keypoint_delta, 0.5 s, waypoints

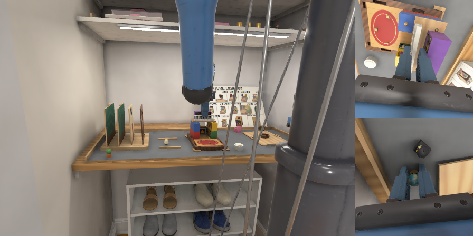R 597 307 879, 0 100 0, -99 0 -13, 20. L 138 181 910, 0 100 2, -14 -2 99, 15. Base. Camera 328, 1 22 98, 100 -2 0

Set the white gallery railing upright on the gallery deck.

R500500500496500499505500500 L500485499 B500500500
